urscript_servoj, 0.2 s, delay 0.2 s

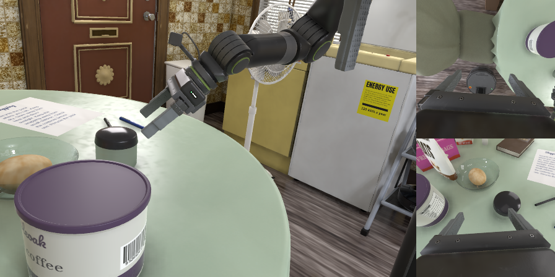R joints -2 27 92 -5 -54 -133, 505 -491 130, 59 -42 -69, -58 -81 0, 103. L joints 61 -15 58 -1 -116 25, 620 -19 344, 0 0 -100, 0 -100 0, 110. Torso joints 857. Camera 928 44 386, -69 -61 -39, -69 72 10
servoj([-0.0367, 0.4732, 1.6104, -0.0862, -0.9358, -2.3244]) # right
rq_move(17) # right
servoj([1.0663, -0.2649, 1.0126, -0.0170, -2.0241, 0.4387]) # left
rq_move(0) # left
set_torso([0.857])

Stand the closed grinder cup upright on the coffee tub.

servoj([-0.1550, 0.5485, 1.6299, -0.0943, -0.8933, -2.1868]) # right
rq_move(1) # right
servoj([1.0673, -0.2633, 1.0095, -0.0154, -2.0218, 0.4384]) # left
